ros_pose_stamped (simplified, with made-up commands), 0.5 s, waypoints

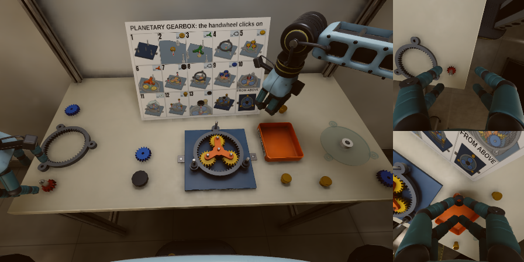R 497 -224 110, 1 0 -100, 63 -78 1, 13, tips 18 -13 131, 19 16 131, -19 6 128, -19 -7 128. L 291 366 135, 0 0 -100, -99 -17 0, 57, tips 18 36 131, 19 -37 131, -19 -36 131, -19 36 131. Base. Head -1 56. Camera 124 -1 538, 56 -1 -83, -2 -100 0
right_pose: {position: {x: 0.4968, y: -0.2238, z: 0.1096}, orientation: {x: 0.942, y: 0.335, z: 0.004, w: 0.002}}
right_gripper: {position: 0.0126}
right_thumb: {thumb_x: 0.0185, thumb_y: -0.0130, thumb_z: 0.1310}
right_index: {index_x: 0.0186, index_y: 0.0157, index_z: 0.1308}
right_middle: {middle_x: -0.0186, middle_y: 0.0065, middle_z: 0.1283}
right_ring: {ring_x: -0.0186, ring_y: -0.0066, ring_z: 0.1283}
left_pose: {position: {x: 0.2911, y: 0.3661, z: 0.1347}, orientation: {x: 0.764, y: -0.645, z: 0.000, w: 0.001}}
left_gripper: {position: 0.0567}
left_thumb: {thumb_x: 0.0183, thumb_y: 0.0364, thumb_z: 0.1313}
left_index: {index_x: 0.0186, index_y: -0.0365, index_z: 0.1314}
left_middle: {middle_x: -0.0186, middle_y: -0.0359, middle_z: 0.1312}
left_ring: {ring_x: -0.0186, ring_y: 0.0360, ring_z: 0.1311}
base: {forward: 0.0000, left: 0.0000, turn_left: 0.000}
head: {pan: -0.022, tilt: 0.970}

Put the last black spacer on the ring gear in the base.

right_pose: {position: {x: 0.4610, y: -0.0836, z: 0.1091}, orientation: {x: 0.862, y: 0.506, z: 0.001, w: 0.001}}
right_gripper: {position: 0.0000}
right_thumb: {thumb_x: 0.0185, thumb_y: -0.0054, thumb_z: 0.1284}
right_index: {index_x: 0.0186, index_y: 0.0036, index_z: 0.1265}
right_middle: {middle_x: -0.0186, middle_y: 0.0024, middle_z: 0.1268}
right_ring: {ring_x: -0.0186, ring_y: -0.0030, ring_z: 0.1268}
left_pose: {position: {x: 0.2911, y: 0.3670, z: 0.1341}, orientation: {x: 0.764, y: -0.645, z: 0.000, w: 0.001}}
left_gripper: {position: 0.0564}
left_thumb: {thumb_x: 0.0183, thumb_y: 0.0363, thumb_z: 0.1313}
left_index: {index_x: 0.0186, index_y: -0.0362, index_z: 0.1314}
left_middle: {middle_x: -0.0186, middle_y: -0.0354, middle_z: 0.1316}
left_ring: {ring_x: -0.0186, ring_y: 0.0355, ring_z: 0.1316}
base: {forward: 0.0001, left: 0.0001, turn_left: 0.000}
